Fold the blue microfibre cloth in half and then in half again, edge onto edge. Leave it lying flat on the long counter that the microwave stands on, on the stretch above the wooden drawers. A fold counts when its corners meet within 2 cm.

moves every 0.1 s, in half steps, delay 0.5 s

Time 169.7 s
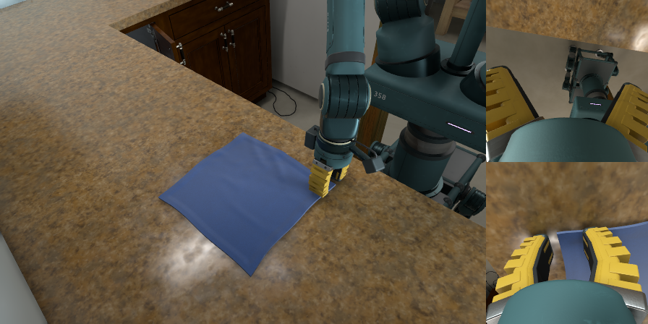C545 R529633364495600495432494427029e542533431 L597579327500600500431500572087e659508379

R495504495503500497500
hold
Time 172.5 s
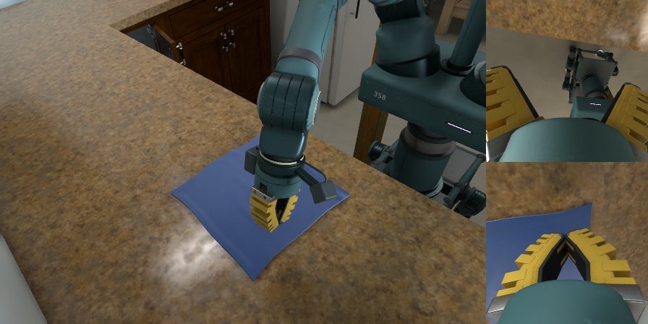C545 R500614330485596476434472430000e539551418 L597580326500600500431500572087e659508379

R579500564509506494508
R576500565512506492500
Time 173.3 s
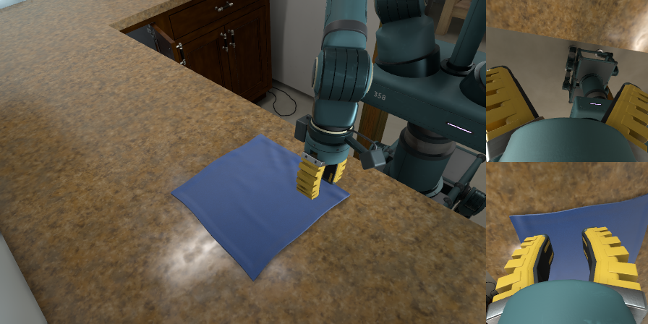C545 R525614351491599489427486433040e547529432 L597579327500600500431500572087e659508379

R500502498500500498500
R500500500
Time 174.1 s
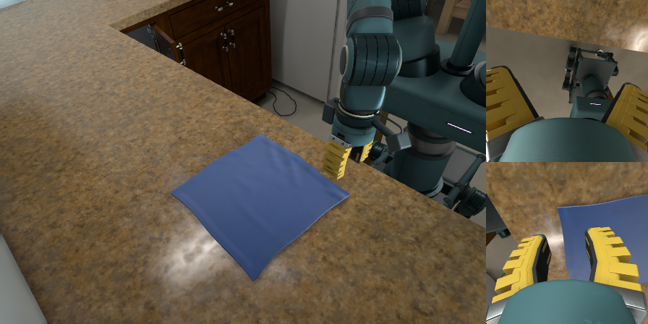C545 R535614359494600495425492435041e549525435 L597580327500600500431500572087e659508379

R500532500500498500500
R500516500
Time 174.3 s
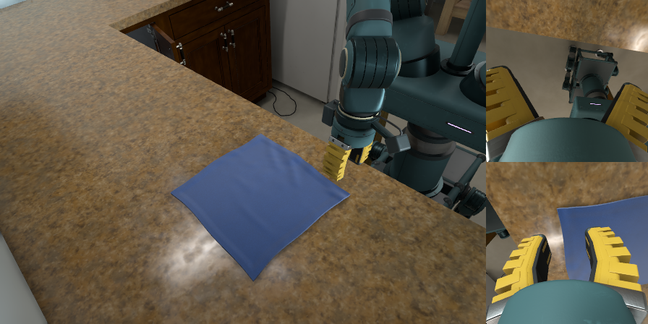C545 R535621358494600495425492435041e548528431 L597579327500600500431500572087e659508379

hold
hold
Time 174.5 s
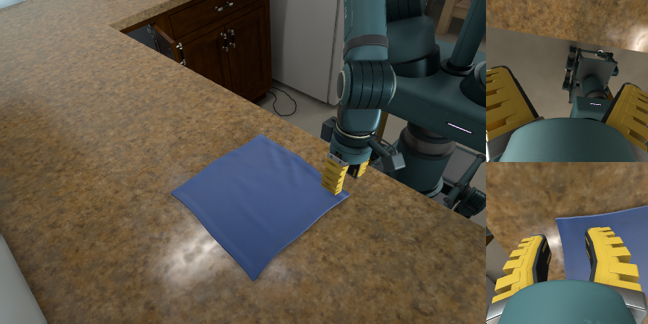C545 R534628357494600495425493435041e547532428 L597580326500600500431500572087e659508379

R497508495500500500486
R493508492500500498475
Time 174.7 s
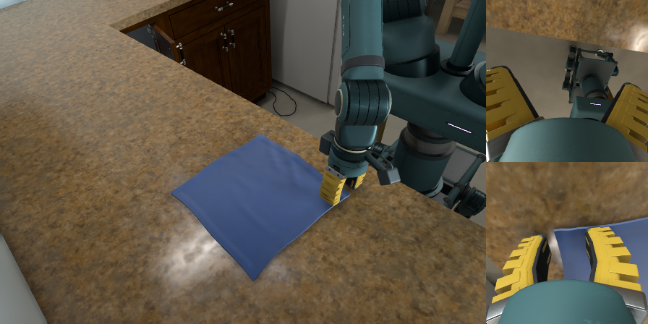C545 R534633357494600495425492435041e547533426 L597579327500600500431500572087e659508379

R490506490503500497500
R488506489503500497467
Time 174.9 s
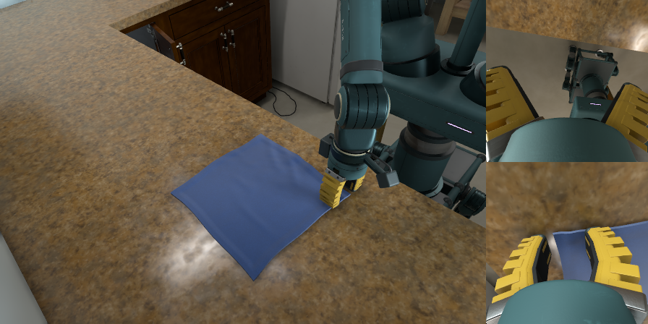C545 R534633357495600495425493434041e546534426 L597579327500600500431500572087e659508379

R488506489503500497500
R491504492503500497495
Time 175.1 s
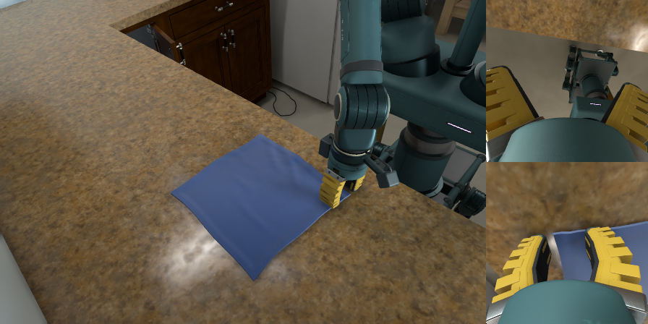C545 R534633357495600496425493434041e546534426 L597579327500600500431500572087e659508379

R490504492503500497495
R490504492503500495500
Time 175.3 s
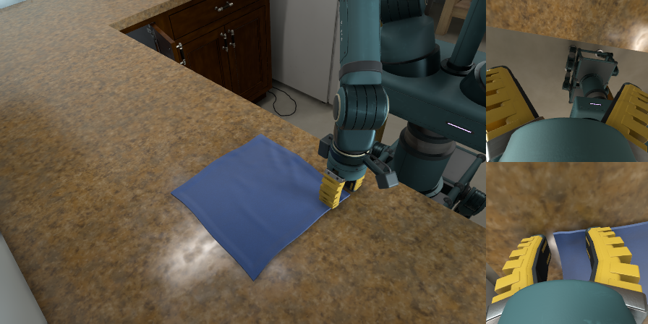C545 R534633357496600496425495434037e545535426 L597579327500600500431500572087e659508379

R493504494503500497500
hold
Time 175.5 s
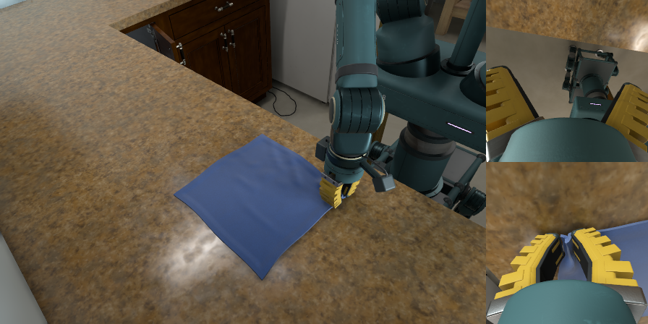C545 R532633355498600498425497434009e544536425 L597580327500600500431500572087e659508379

hold
hold
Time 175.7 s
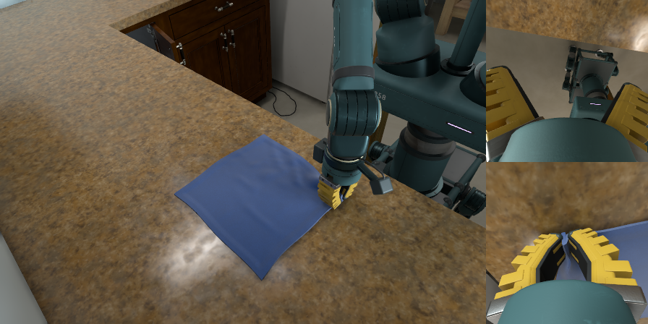C545 R531633354499600499425498434004e544538424 L597579327500600500431500572087e659508379

R498478500498500502500
R497450497493500505500
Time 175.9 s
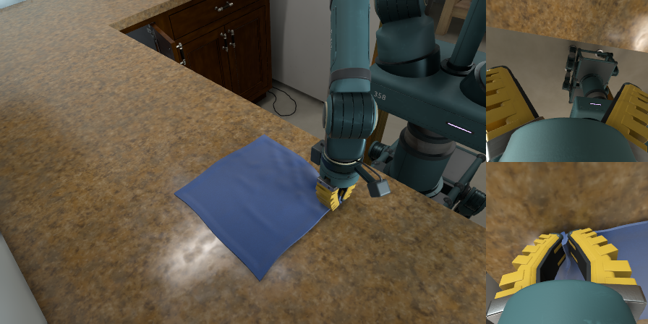C545 R531633354500600499425500434004e543539424 L597579327500600500431500572087e659508379

R493418494491500506500
R491404492491500506500
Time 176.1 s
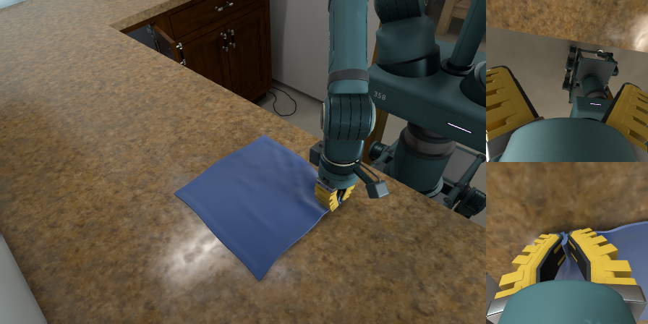C545 R531633353500600500425500434004e543539424 L597579327500600500431500572087e659508379

R481396484489500506500
R471402473489500506500
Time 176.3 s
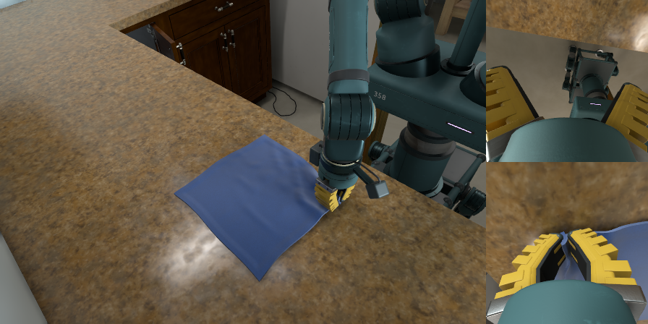C545 R530632354500600499425499434004e543538424 L597580327500600500431500572087e659508379

R453426459491500506500
R440454446491500506500
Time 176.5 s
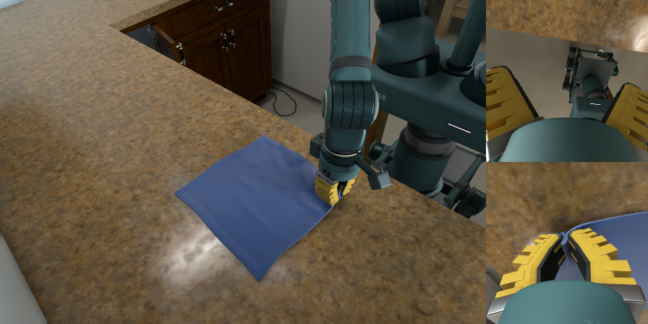C545 R530621353497600495425494434004e545534428 L597579327500600500431500572087e659508379

R429494438491502506500
R428528436491502506500
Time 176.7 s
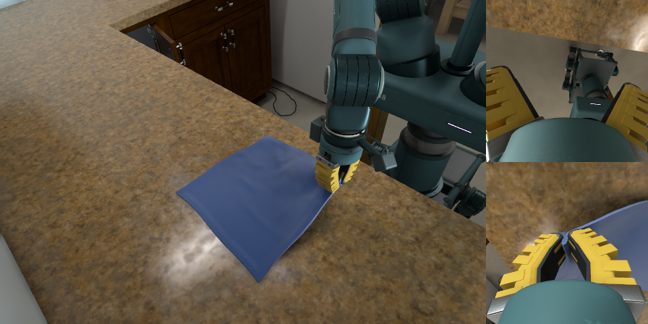C545 R528613351495599491425490434004e546530431 L597579327500600500431500572087e659508379

R427548438491500506500
R431550440488500508500
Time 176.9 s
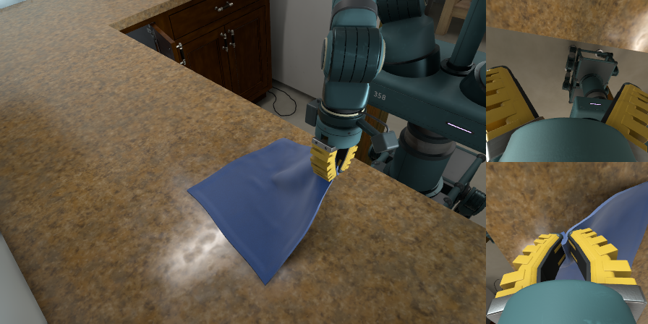C545 R522603346492599487426485435004e546529432 L597579327500600500431500572087e659508379

R447554444488500508500
R470554449489500506500
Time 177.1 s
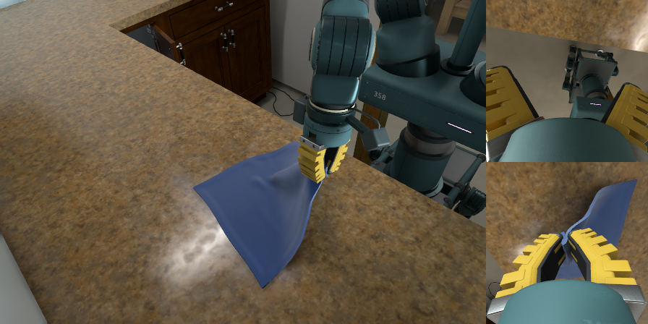C545 R516602341491598484425483436004e544534428 L597579327500600500431500572087e659508379

R489538467493500505500
R497516487
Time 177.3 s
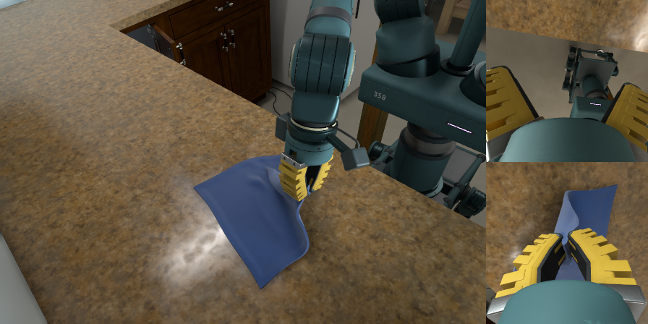C545 R507608333488597480426478436004e542542422 L597580327500600500431500572087e659508379

hold
R500500500
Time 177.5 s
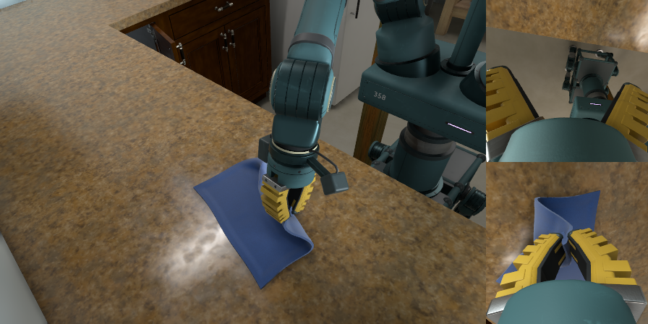C545 R502614327486596477426474437004e540551417 L597580327500600500431500572087e659508379

hold
hold
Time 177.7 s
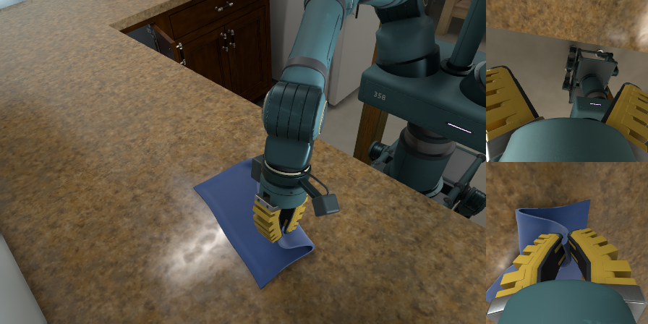C545 R501617325485596475427473438004e540556414 L597580326500600500431500572087e659508379

hold
hold
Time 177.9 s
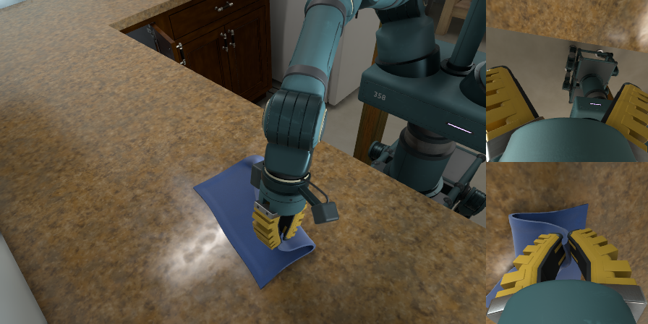C545 R501617324485596475427472438004e541556414 L597579327500600500431500572087e659508379

hold
hold
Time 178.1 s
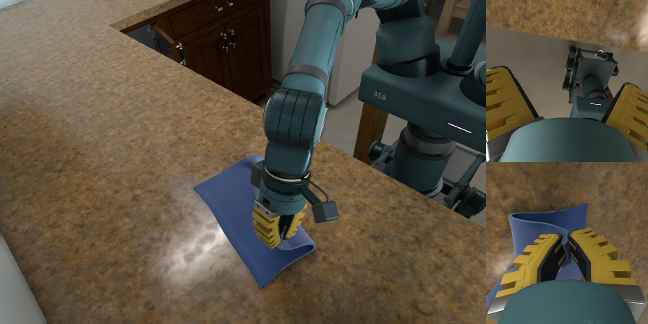C545 R501617324485595475427472438004e541556414 L597580326500600500431500572087e659508379

R494524482497508497500
R487546465495518495500
R487556465495522493500
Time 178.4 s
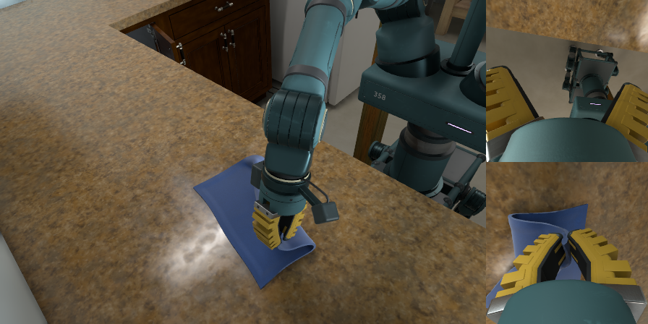C545 R501617324485595474427472438004e541556414 L597580327500600500431500572087e659508379

R493548476495520495521
R498526491497512497500
hold
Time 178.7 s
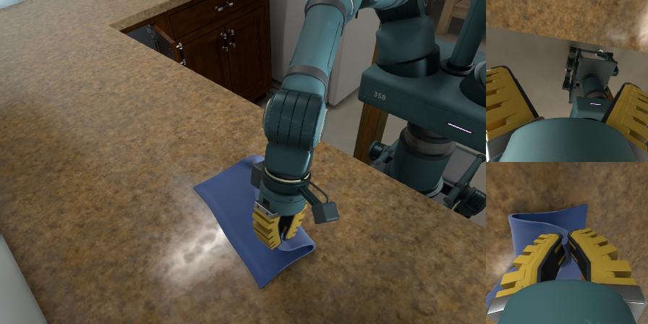C545 R501618323485595474425472440004e541559412 L597579327500600500431500572087e659508379

R498500500500502500500
hold
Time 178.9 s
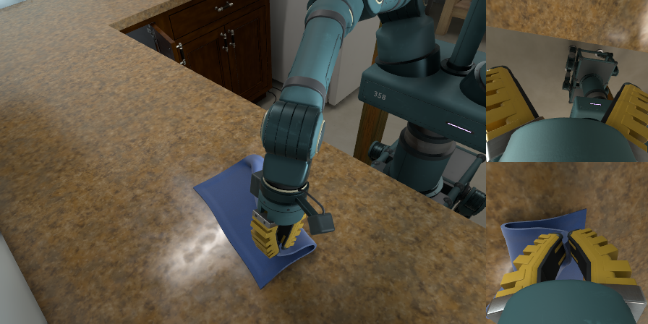C545 R499623320485595474421472445004e542568408 L597580327500600500431500572087e659508379

hold
hold
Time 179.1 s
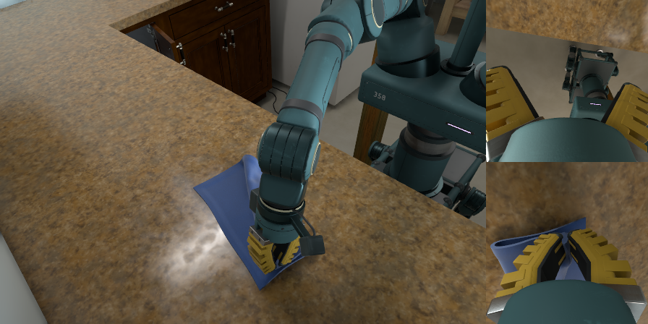C545 R499628318485595473417473451004e542571407 L597580327500600500431500572087e659508379

hold
R503472513503514497500
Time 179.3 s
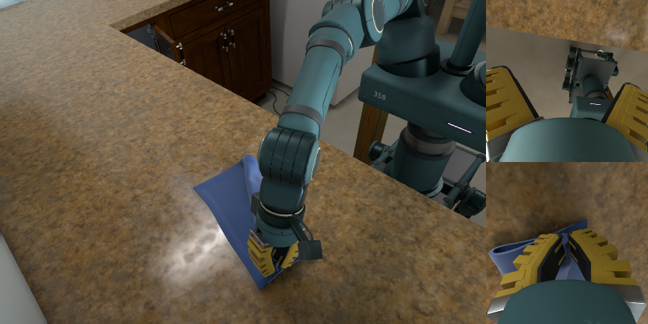C545 R499628318485595473417473452018e542572407 L597580327500600500431500572087e659508379

R506444532507528495500
R510436557508532493500
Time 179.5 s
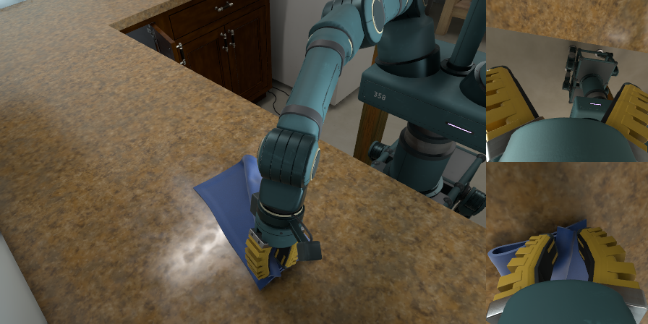C545 R499628318485595473417473452026e542572407 L597579327500600500431500572087e659508379

R516454579508532493504
R517470596510534492500
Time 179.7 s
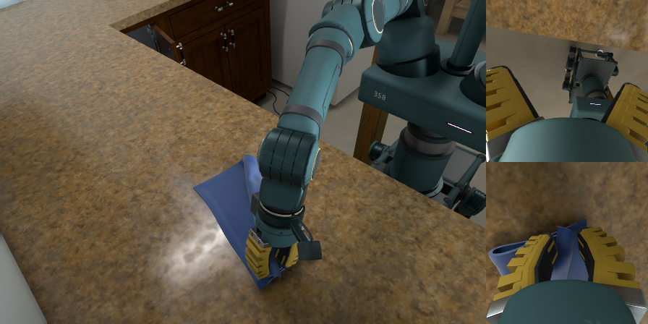C545 R499628318485595473417473452026e542572407 L597580327500600500431500572087e659508379

R520482600510534492506
R521492603510534492500
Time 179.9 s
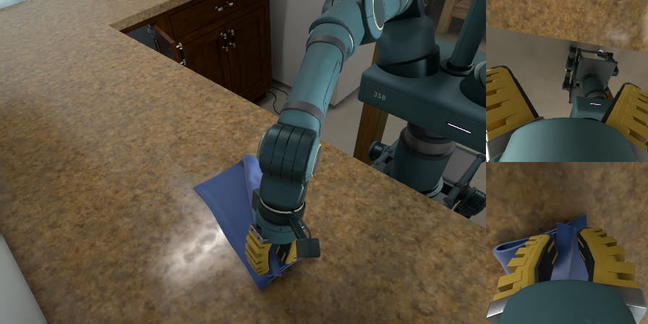C545 R500621322484596478411476462026e542566408 L597580327500600500431500572087e659508379

R521498603510534492500
R519502602510534492500
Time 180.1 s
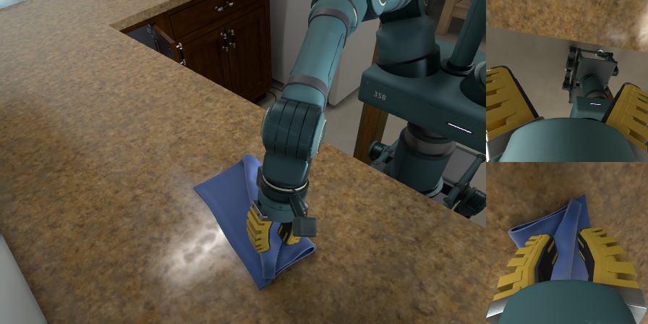C545 R501617329484597481407479469026e542554414 L597580327500600500431500572087e659508379

R518504600510534492500
R518506590510534492500
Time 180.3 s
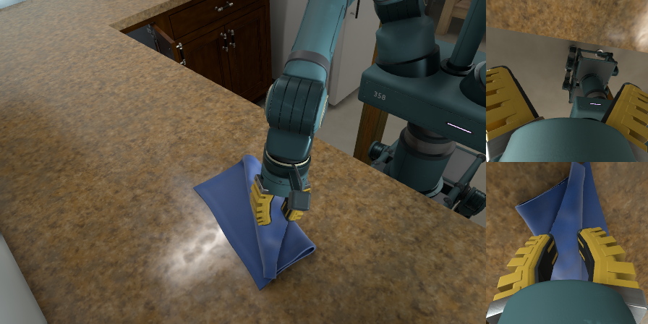C545 R503615342485598487403483484033e542544421 L597580327500600500431500572087e659508379

R514508577510532492500
R509506545507520495500
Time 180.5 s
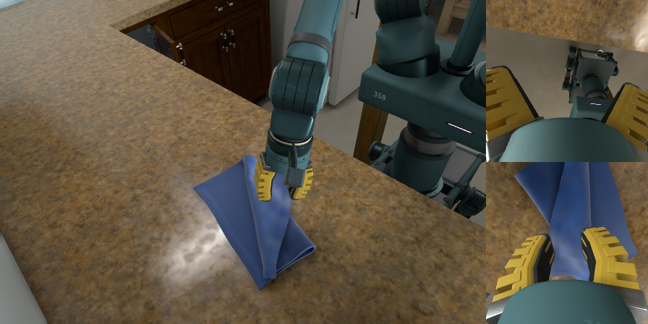C545 R505615350486599491401485493033e543536427 L597580327500600500431500572087e659508379

R503502517
R500500500502502498500
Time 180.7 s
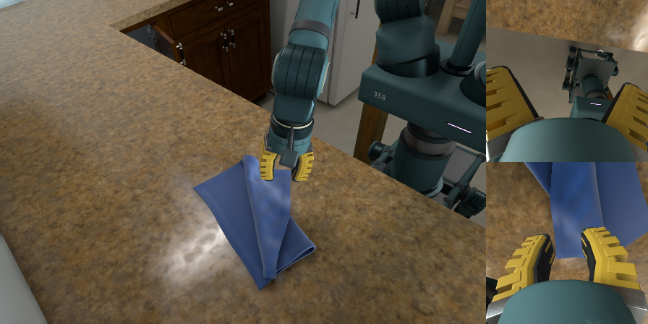C545 R507615360487599495401488504033e544530432 L597580327500600500431500572087e659508379

hold
hold
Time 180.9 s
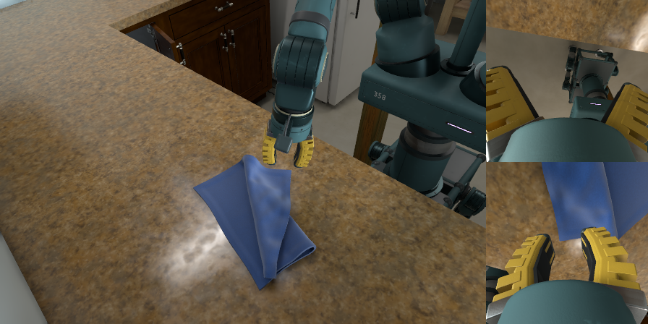C545 R509616369490599500402490516033e545527436 L597579327500600500431500572087e659508379

R500532502500500500503
R500562502498502500505
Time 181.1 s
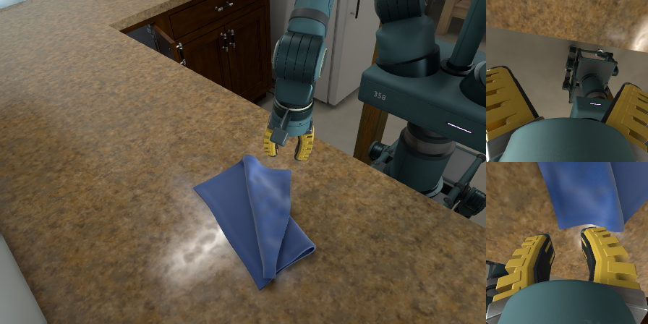C545 R509616371490600501402490519033e545526437 L597580327500600500431500572087e659508379

R498574502500504498500
R498564500
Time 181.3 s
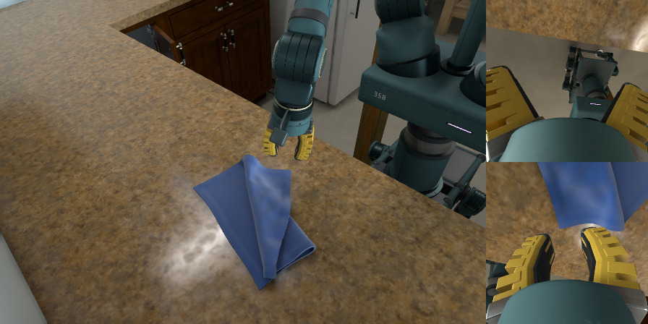C545 R509616371491600502402491520033e545526437 L597580327500600500431500572087e659508379

R500548500498502500500
R500532502498500500487
